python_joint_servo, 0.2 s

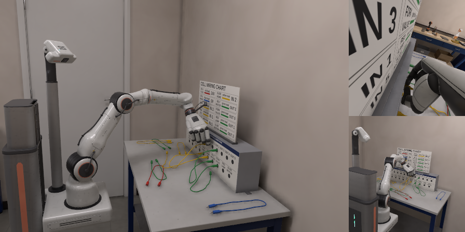R joints -16 29 68 -74 105 93, 733 22 129, 31 -5 -95, -17 -98 0, 0, tips 22 53 154, 26 79 157, 9 64 88, -15 61 79, -32 59 72. Torso joints 284. Base. Camera 37 -1193 573, 37 91 -20, 93 -37 4
arm.servo_j([-0.278, 0.511, 1.185, -1.284, 1.827, 1.627])
arm.gripper.move(0.000)
arm.move_thumb(0.022, 0.053, 0.154)
arm.move_index(0.026, 0.079, 0.157)
arm.move_middle(0.009, 0.064, 0.088)
arm.move_ring(-0.015, 0.061, 0.079)
arm.move_little(-0.032, 0.059, 0.072)
torso.move(0.284)
base.move(0.000, 0.000, 0.000)

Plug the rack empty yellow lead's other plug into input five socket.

arm.servo_j([-0.280, 0.502, 1.199, -1.282, 1.821, 1.629])
arm.move_thumb(0.023, 0.052, 0.154)
arm.move_index(0.027, 0.081, 0.157)
arm.move_middle(0.009, 0.065, 0.088)
arm.move_ring(-0.014, 0.062, 0.078)
arm.move_little(-0.031, 0.059, 0.073)
